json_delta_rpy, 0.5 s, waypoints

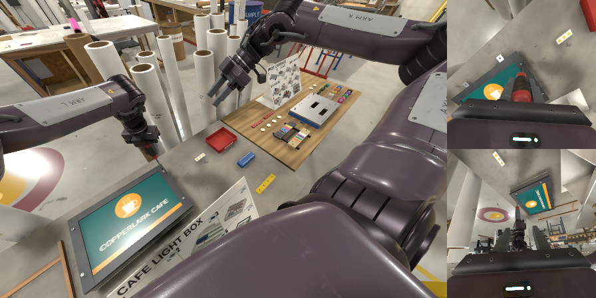R 511 -248 1310, 16 69 -71, -97 23 0, 47. L 601 4 1102, 0 0 -100, -50 -87 0, 29. Base. Head -32 50. Camera 122 -44 1580, 54 -34 -77, -53 -85 0

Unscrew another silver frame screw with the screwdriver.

{"right": {"position": {"x": 0.3, "y": 0.2, "z": -0.1}}, "left": {"position": {"x": -0.2, "y": 1.4, "z": -0.6}, "rotation": {"roll": 0.1, "pitch": 0.1, "yaw": -39.7}, "grip": 0.00}, "base": {"forward": -0.2, "left": 0.0, "turn_left": 0.0}}
